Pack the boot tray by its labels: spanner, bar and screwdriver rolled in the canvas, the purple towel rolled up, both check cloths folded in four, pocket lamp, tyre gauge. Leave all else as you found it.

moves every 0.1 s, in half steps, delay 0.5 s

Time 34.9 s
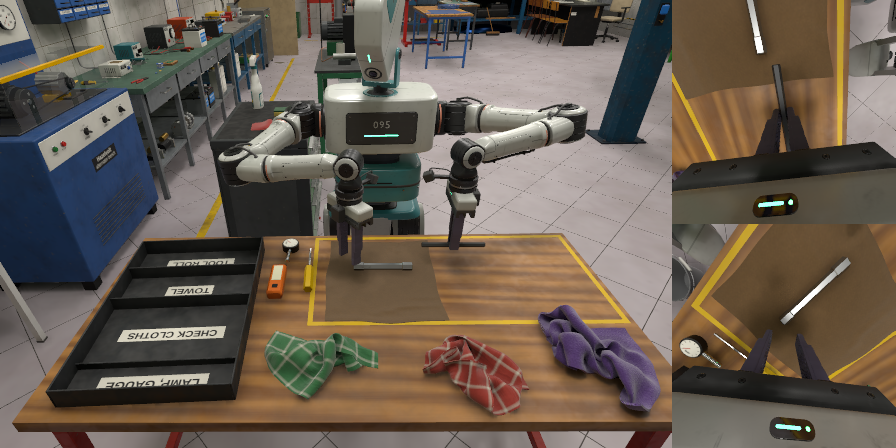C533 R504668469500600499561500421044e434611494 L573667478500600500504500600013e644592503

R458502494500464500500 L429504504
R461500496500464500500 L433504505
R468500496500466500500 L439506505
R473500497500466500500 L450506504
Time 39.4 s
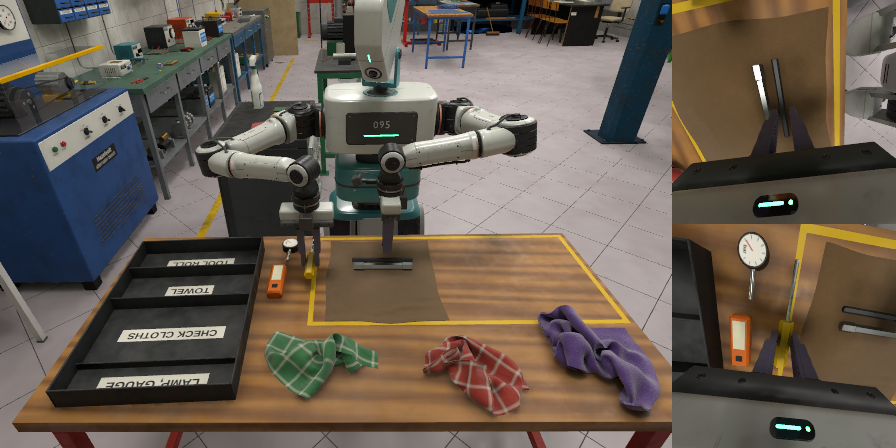C533 R479670467500600499600500496024e416611507 L531670483500600500505500600021e606591484

R535500520502534501500 L551492519
R537500523500534500500 L552494520501500498503
R539502522501536498500 L554496520
R540500520501538498500 L554496520503500499504
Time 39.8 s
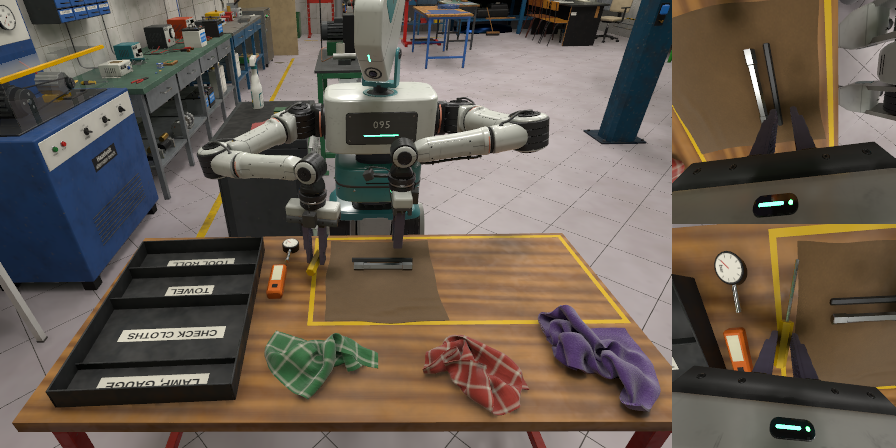C533 R484670470500600499596500473024e418611505 L539668486500600500505500600024e614590486

R543500523500538500500 L554496520
R543502523500538500500e528498478 L554494520
R541502522500538500500 L552494520e551498538
R539498522501538498500 L549494518
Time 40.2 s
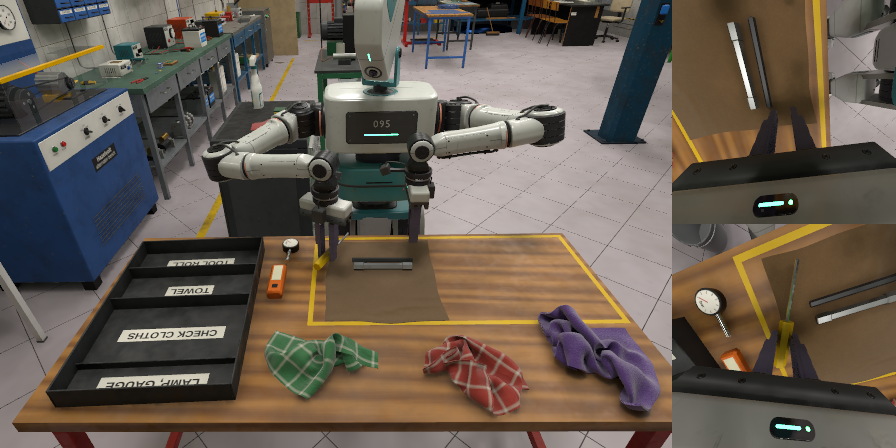C533 R491670474499600499586500449024e422612502 L550666490500600500505500600024e625588490

R539498522501538498500 L547496518
R541500522500536500500 L545498517501498498503
R539500522500536500500 L538498513
R535500520500536500500 L532498511500500500504
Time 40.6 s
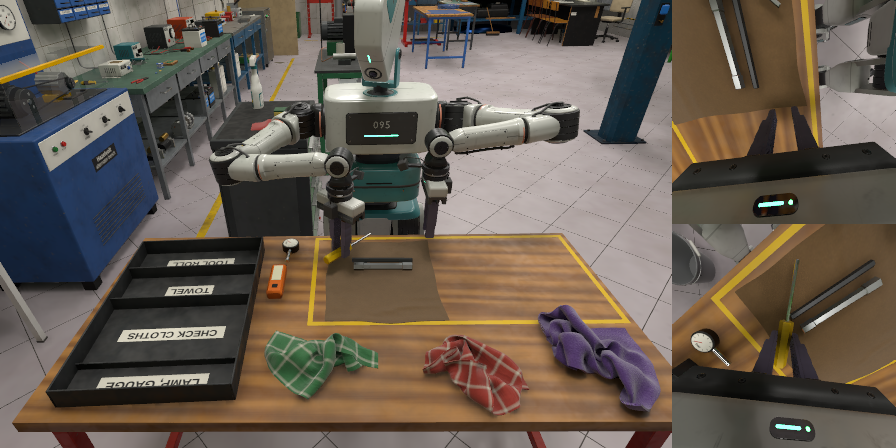C533 R500670479499600500570500429024e428612497 L561665494500600501504499600028e637589497

R532502517501536498500 L524498510
R529502514501534498500 L518498508
R525502513500534500500 L509500503
R521502511502532501500
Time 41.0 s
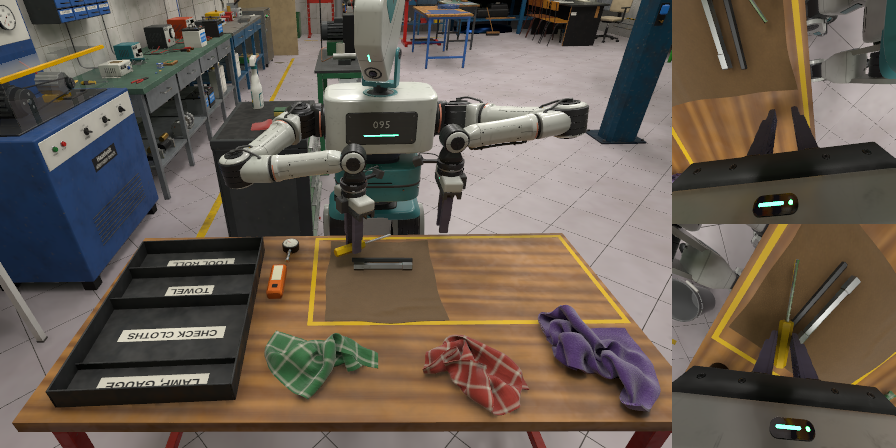C533 R510670484499600500544500410024e435612493 L572664498500600501504499600028e647589506

R516502510500530500500
R511502506500528500500
R505506504500516500500
R503512503
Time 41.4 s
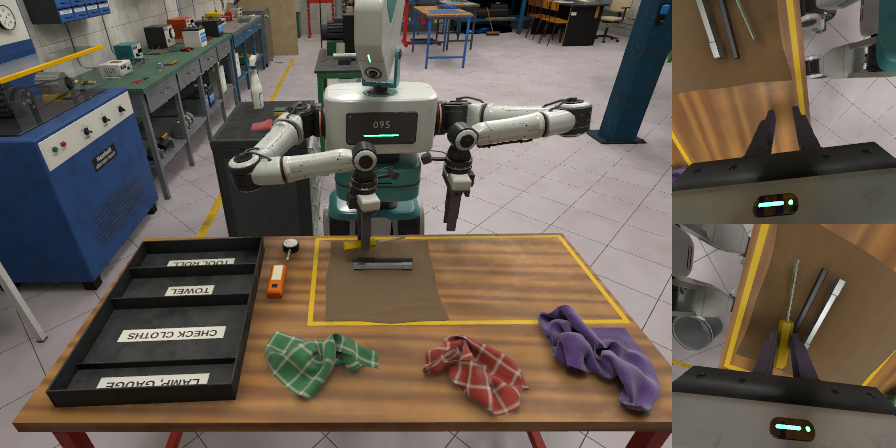C533 R517670488500600500518500402024e441613490 L577664500500600501504499600032e652591512

R504518501500500500500
R504524499
R503526499
R502526501
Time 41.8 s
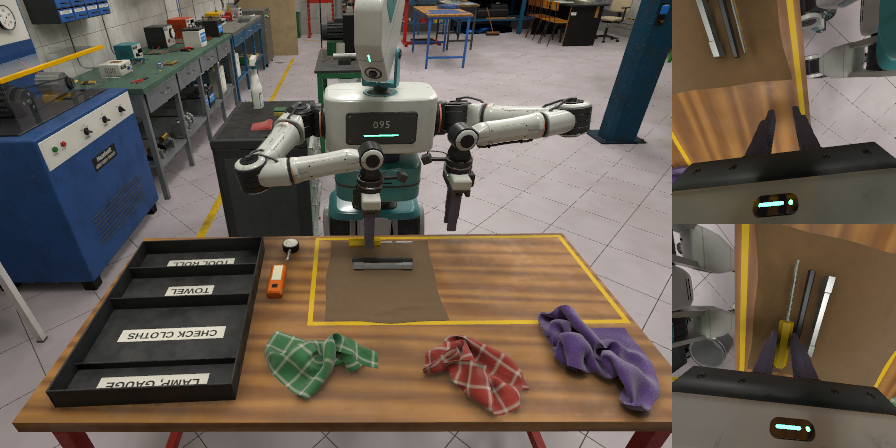C533 R520671489500600500498500400024e445614489 L577664500500600501504499600032e652591512

R501520503
R502514501
R502508501
hold
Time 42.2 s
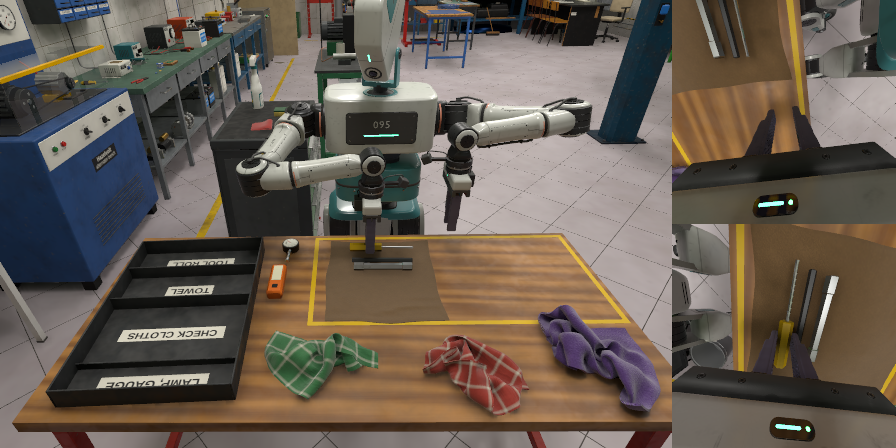C533 R521675489500600501496501400024e446616489 L577664500500600501504499600032e652591512

hold
hold
hold
hold
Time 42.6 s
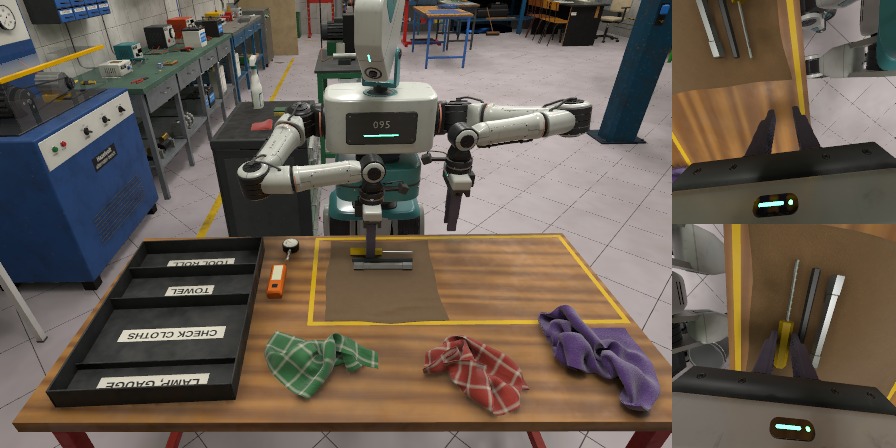C533 R521679490500600501496501400024e446619489 L577664500500600501504499600032e652591512

hold
hold
hold
hold
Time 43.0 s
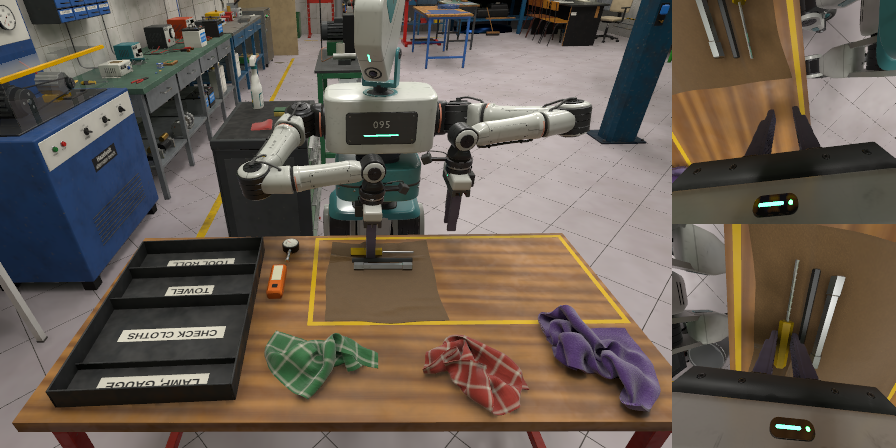C533 R522679490500600501496501400024e446619489 L577664500500600501504499600032e652591512

hold
hold
hold
hold
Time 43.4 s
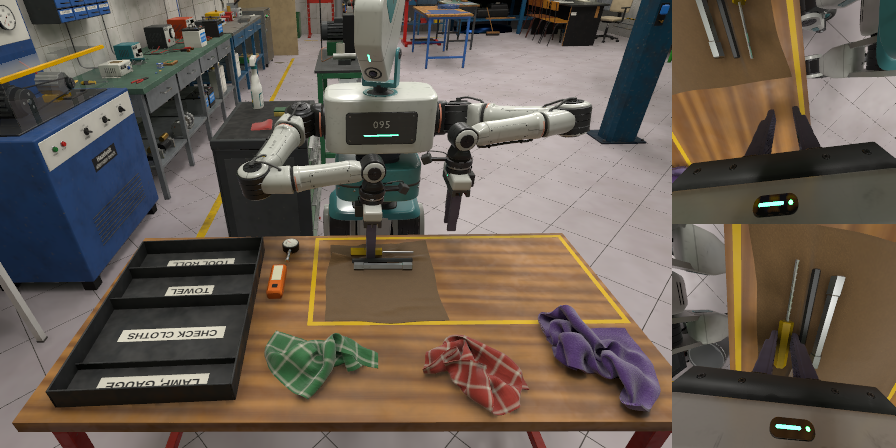C533 R522679490500600501496501400024e446619489 L577664500500600501504499600032e652591512

hold
hold
hold
hold
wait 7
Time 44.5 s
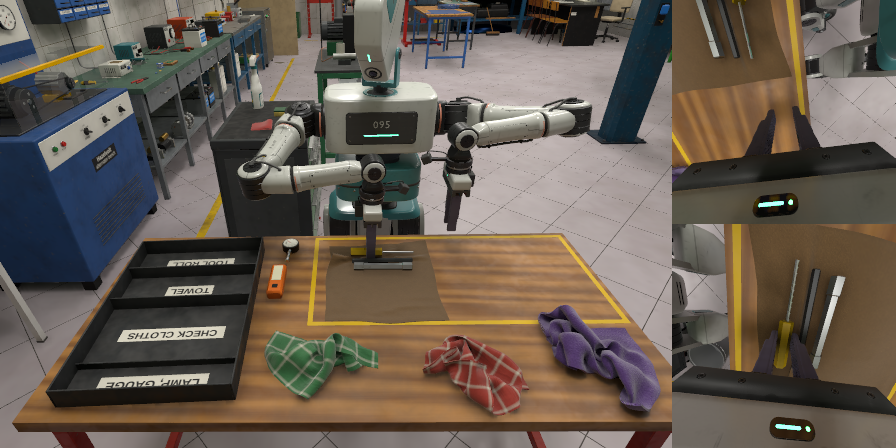C533 R522679490500600501496501400024e446619489 L577664500500600501504499600032e652591512

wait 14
R498504499500500500514
R498504499500500500507
hold
hold
hold
hold
hold
hold
R500488500
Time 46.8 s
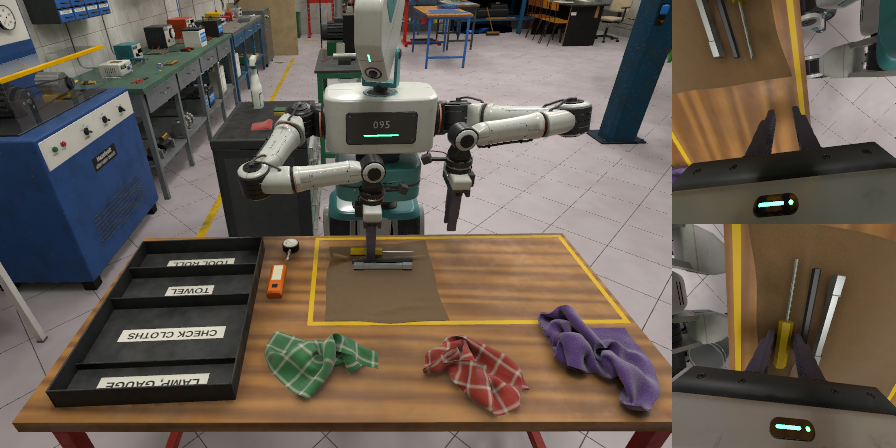C533 R521680490500600501496501400035e446619489 L577664500500600501504499600032e652591512

R499476502 L498500499
R497470503
R497466503 L496500501
R495470503 L495500503
R495478503 L495502503
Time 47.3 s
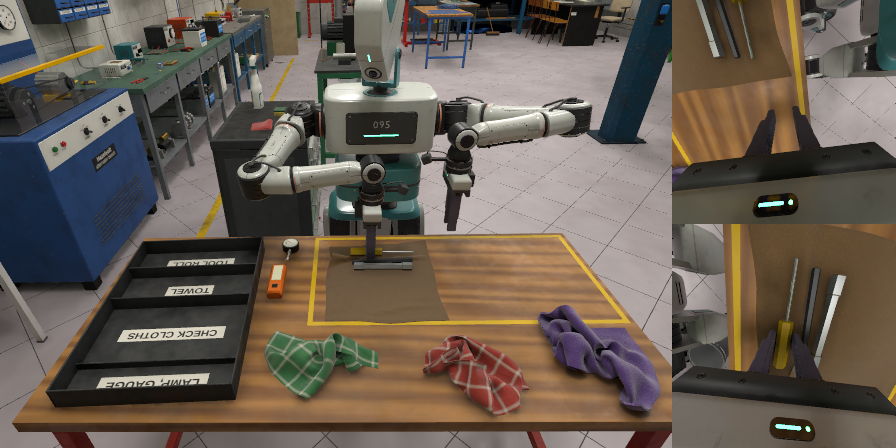C533 R521680490500600501496501400031e446619490 L577664500500600501504499600032e652591512

R490488505 L493504502
R482498509 L489508501
R471502511 L483510501
R463502515 L479512499
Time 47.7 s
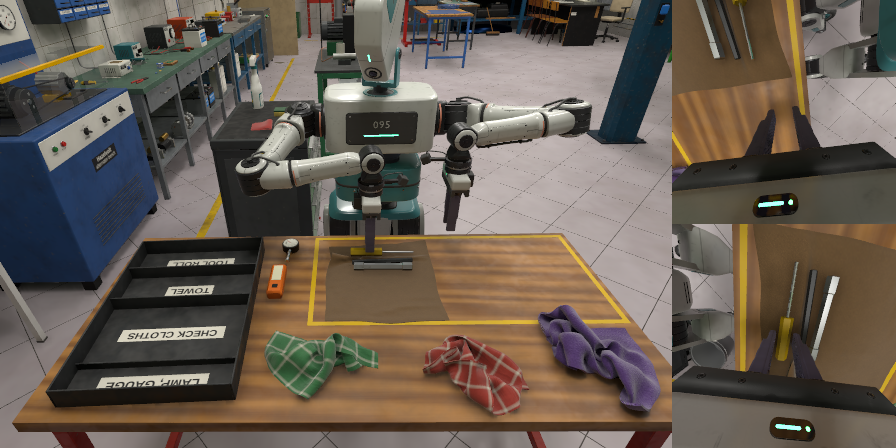C533 R521673490500600500496500400031e446616489 L577664500500600501504499600032e652591511

R458502518 L475514500
R456502519500502500500 L472518503
R456502519 L472520503
R460504518 L470520501e469498473
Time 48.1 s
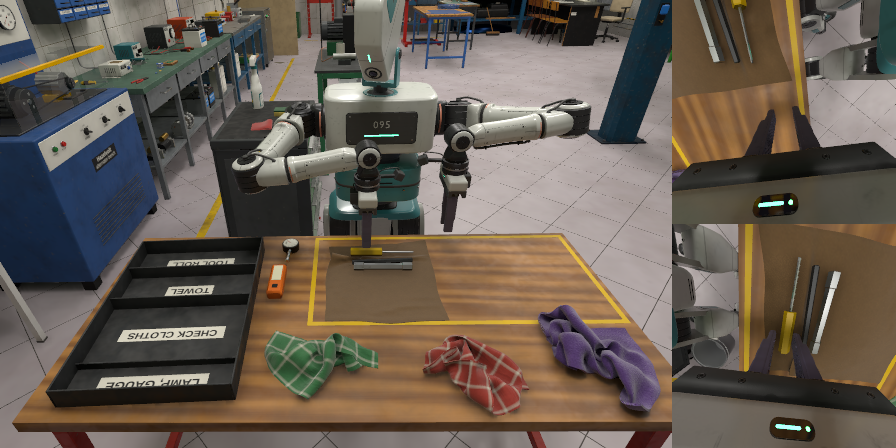C533 R518671492500600500496500400031e444614490 L575665500500600501504499600032e650591510

R470504515 L471520499
R477504511 L473520499
R487506506 L472520501
R492512504 L472520501
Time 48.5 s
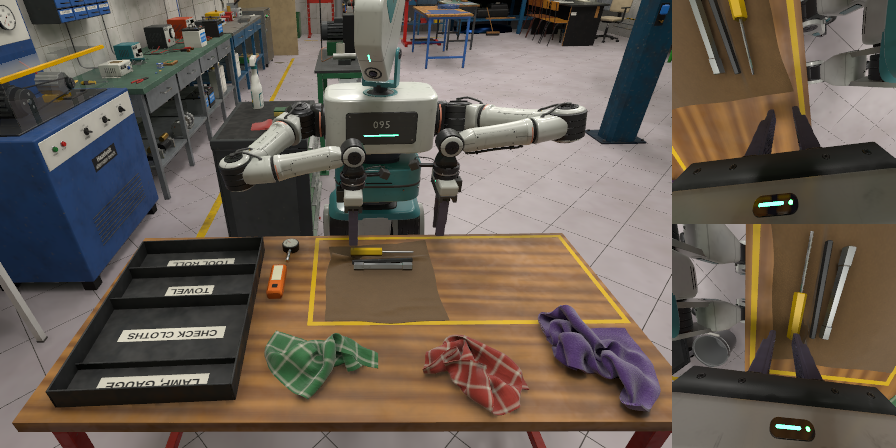C533 R508671496500600500495500400031e434615494 L569669501501600501504499600032e645591504

R495518503 L476518503
R497520503 L480516502
R497518503 L485510501
R497514501 L489506501
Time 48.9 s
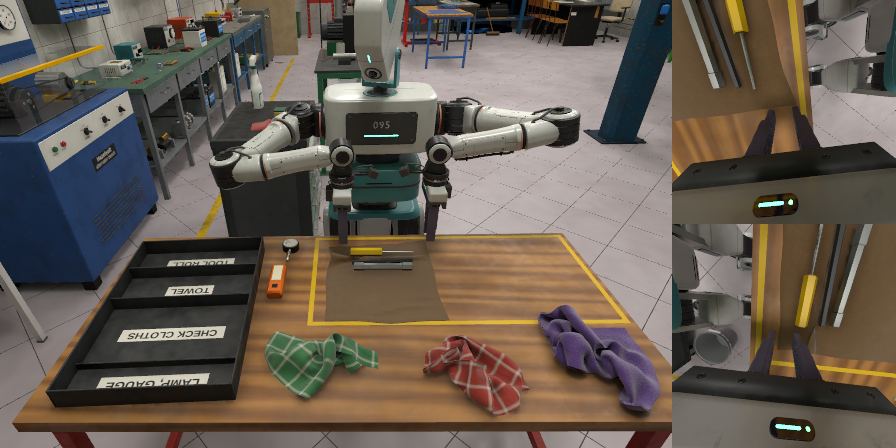C533 R502672499500600500495500400031e427615498 L563673500501600501504499600032e638592498

R497508501 L494504500
hold
hold
hold
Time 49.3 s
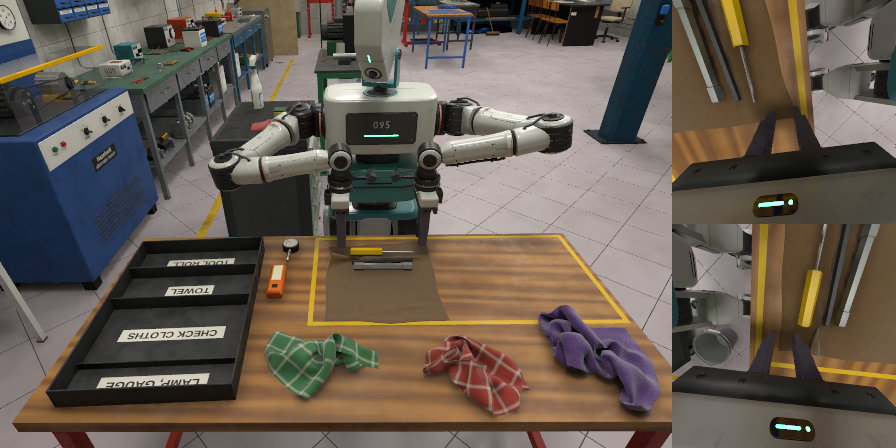C533 R501676499500600500495500400031e426617500 L558677501501600501504499600032e632594493

R502504494 L500502500
R501508490 L499506497
R497510489 L499510497
R498512487498498499500 L499510497
R500512487 L499510497
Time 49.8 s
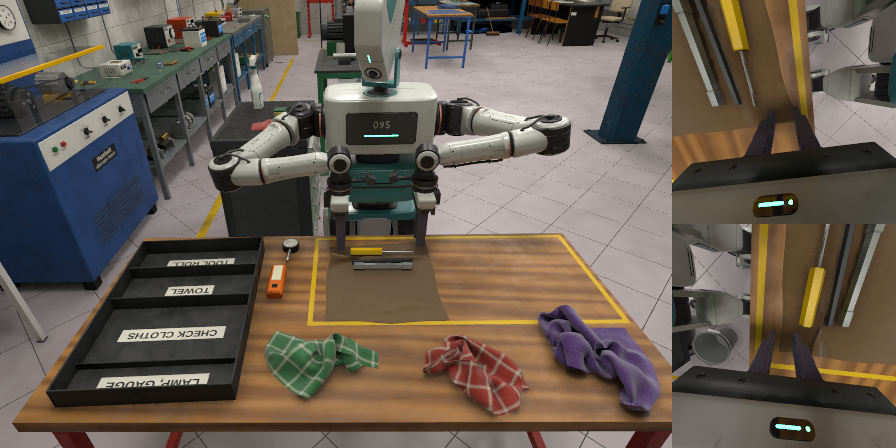C533 R501677499500600500495500400031e425618500 L557678501500600501504499600032e631595492

R499510491 L499508497
R499504496
R499504497
R499504497499500502500
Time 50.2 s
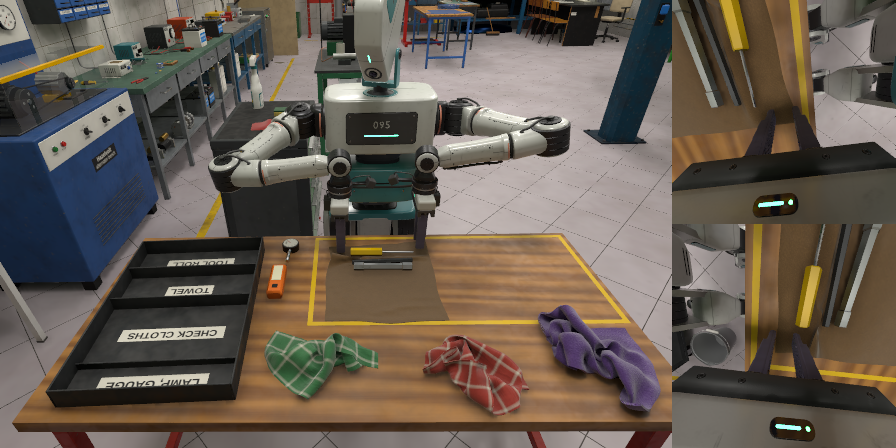C533 R501679498500600500495500400031e425619500 L556679501500600501504499600032e631595492

hold
hold
hold
L500502500
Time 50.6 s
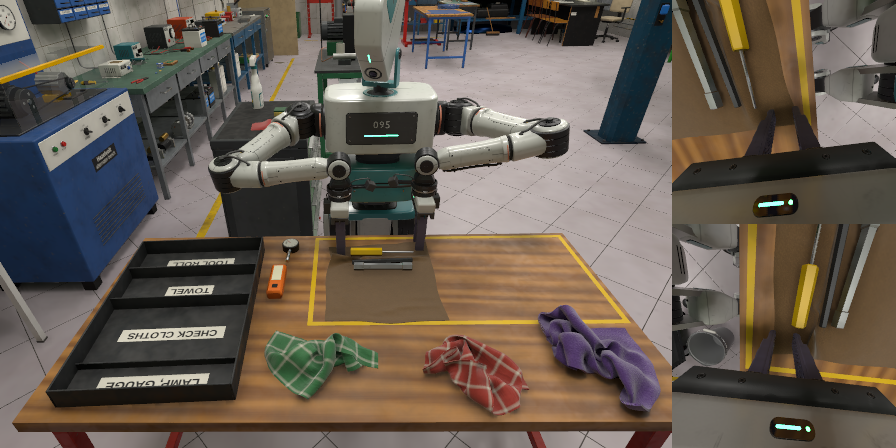C533 R501680496500600500496500400031e425619501 L556681500500600501504499600032e630596492

L500504500
L500506500
hold
R500506500
hold
hold
R498504499500500500496 L500506500500500500495
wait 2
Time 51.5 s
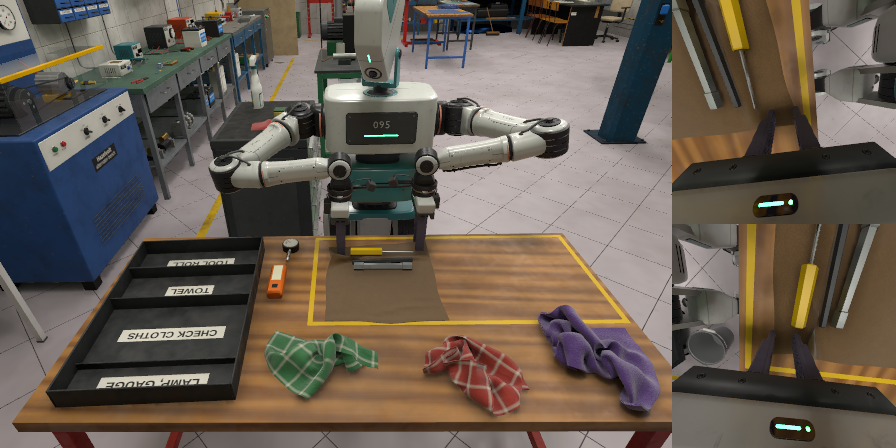C533 R501680496500600500496500400031e425619501 L556681500500600501504499600032e630596492

R500506500
L500504500
hold
R500504500500500500496 L500506500500500500495
hold
R498504499500502500495 L500506500500500500496
R498506499 L500504500
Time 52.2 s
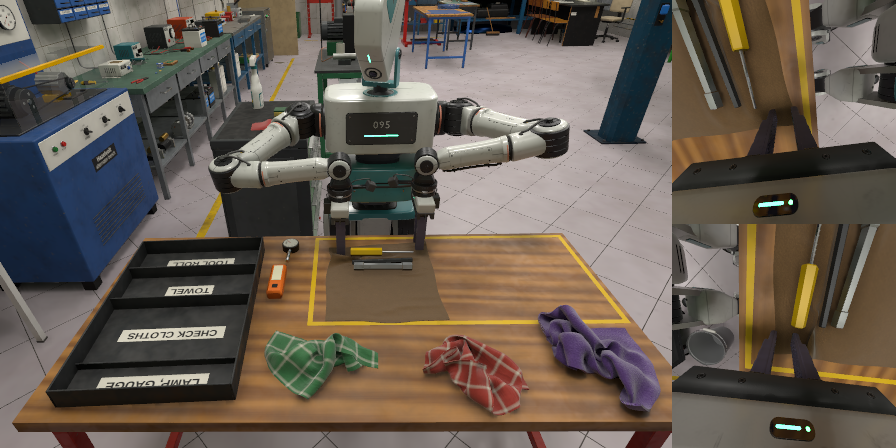C533 R501680496500600500496500400027e425619501 L556681500500600501504499600027e630596492

R500506500500500500495 L500504500500500500494
L501506498
R498504499
hold
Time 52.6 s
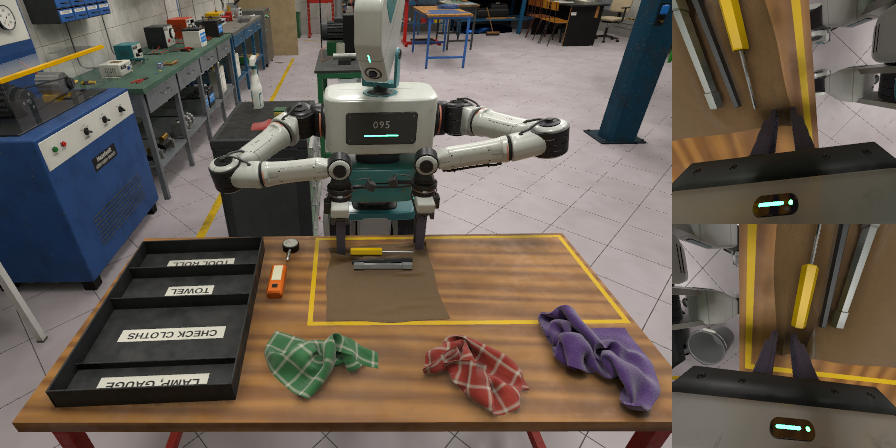C533 R501680496500600500496500400023e425619501 L556681500500600500504500600023e630596492

R500506500500500500496 L500506500500500500497
L500504500500500500497
L500506500500500500497
hold
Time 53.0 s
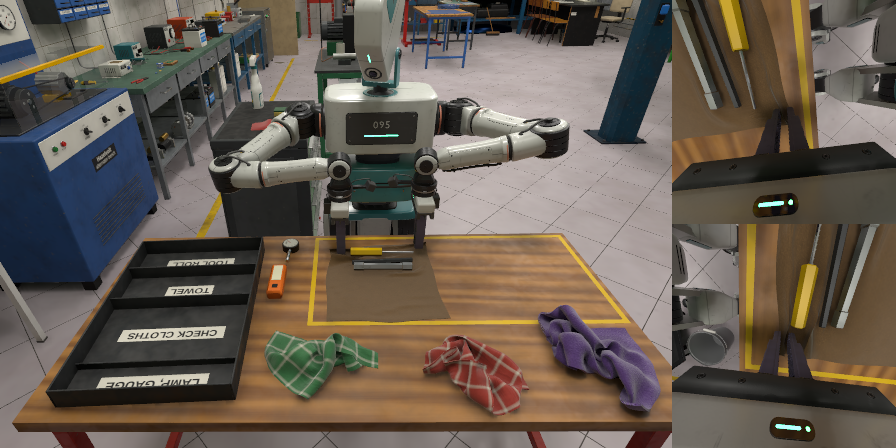C533 R501680496500600500496500400013e425619501 L556681500500600500504500600013e630596492

R500504500500500500497
hold
R498506499 L502504501500500500495
hold
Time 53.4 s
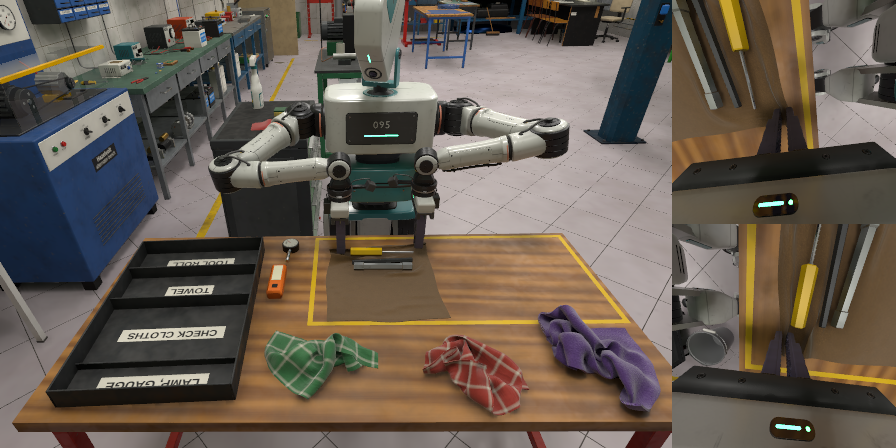C533 R501680496500600500496500400009e425619501 L556681500500600500504500600010e630596492

L500506500
hold
hold
hold
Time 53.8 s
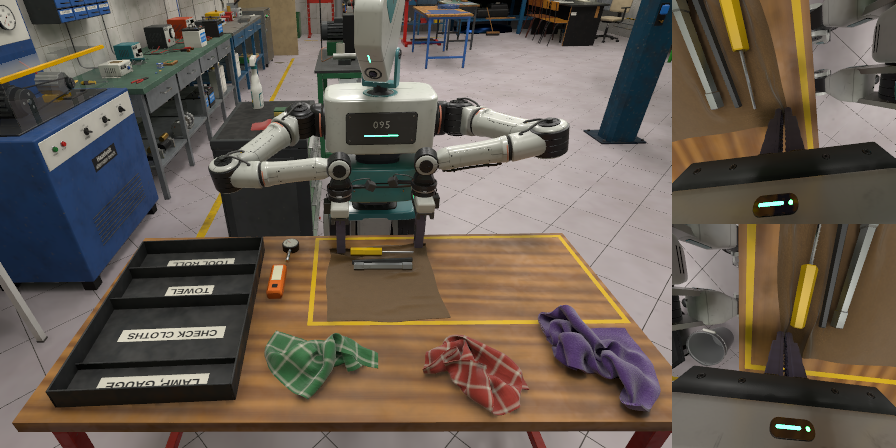C533 R501680496500600499496499400003e425619501 L556681500500600500504500600002e630596492

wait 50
R499500502504500501500 L501500498506498500500
R499496502508500501500 L501496498510498501500
R499488497510500501495 L501488496511498499500
R499482497510500501500 L502482494511498499500
R500482500513498500500 L501480492511498499500
R498482499513498500500 L501480492513500500500
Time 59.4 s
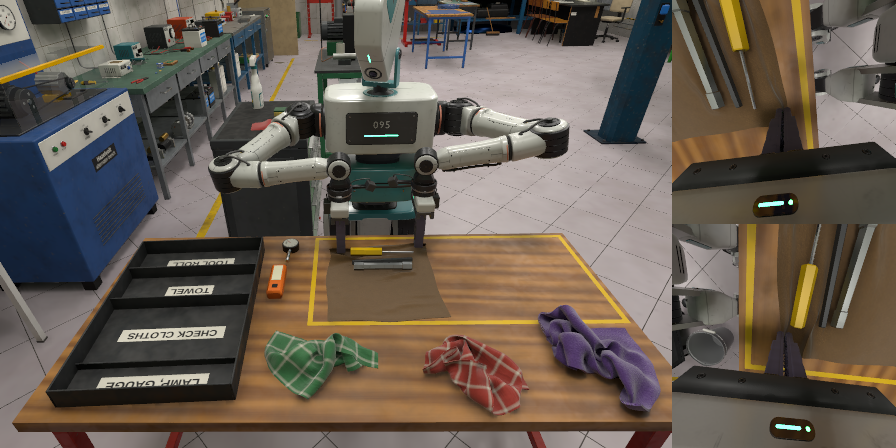C533 R501680495500600500496500400003e425619501 L556681500500600500504500600002e630596492

R499482497513500500500 L499482489513500500500
R499484496515500501500 L499484489513498498500
R500486494515498501500 L500486487515498499500
R499484491516498501500 L501486484515500499500
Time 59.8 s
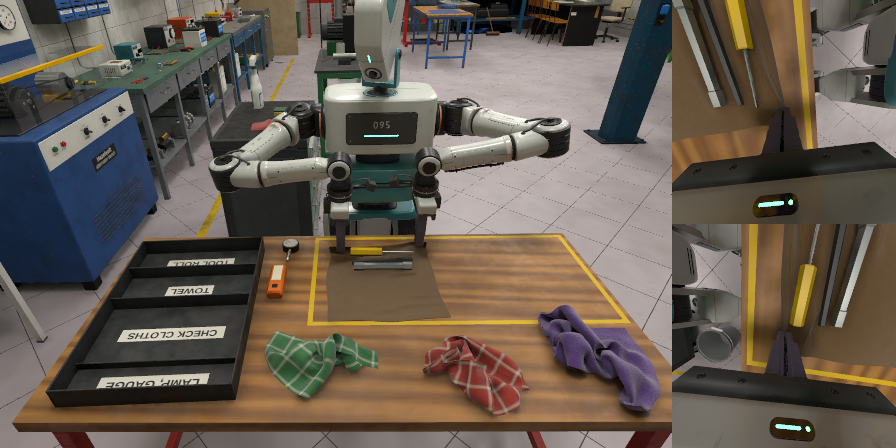C533 R500678495499600506496506400003e426618500 L556679499500600507503493600002e631596492

R498484487517500499500 L500486481517500499500
R499486483519500500500e509484491 L499488477519500500500
R499488478519500500500e513474487 L500488475519500500500
R499488478519500500500e517480487 L503488473517500499500
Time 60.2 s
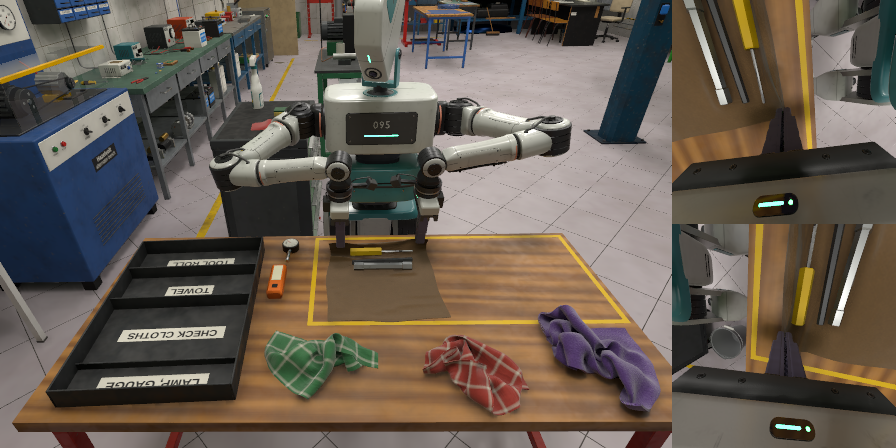C533 R500674495500599517497517401002e427617499 L556674497500598518502482598002e631596492

R500490481517500499500e517484487 L501492473517500499500
R500494481517500499500e520480485 L501496473519500500500
R499498478517500499500e522486486 L502500475519500500500
R497500478516500501500e526490485 L500502475517500499500
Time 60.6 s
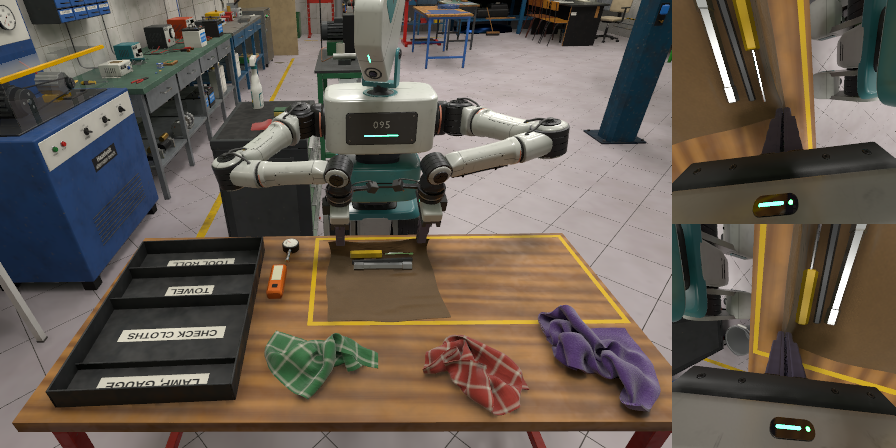C533 R500670492500595530498530405002e430615497 L556671493500595531501469595002e629597491

R497506478516500501500e528492486 L500506475516500497500
R497508476517500499500e530490485 L500508475516500497500
R499512478517500499500e532496485 L499510477515500499500
R498512480515500501500e532498485 L501512479515500499500
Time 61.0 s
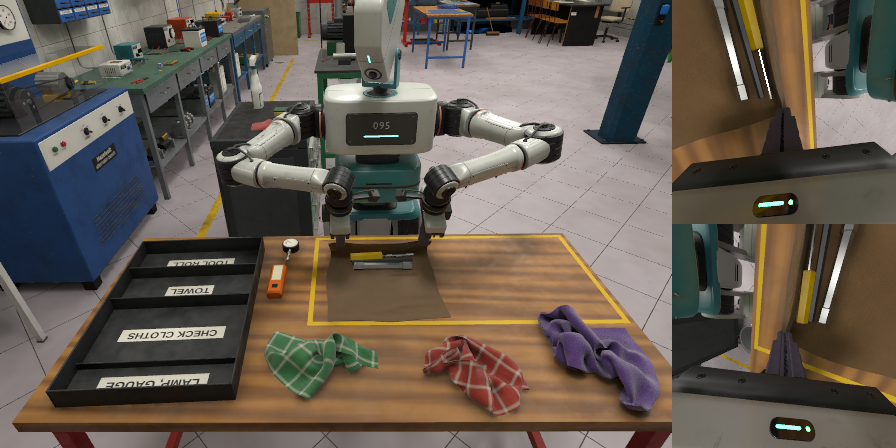C533 R500668488500591541498541409002e433611494 L556669488500591542501458591002e625599489

R498510487513500500500e530500487 L502508482513500500500
R499506491510500501500e524502491 L502506488513500500500
R499502496506500500500e515498494 L500502494
hold
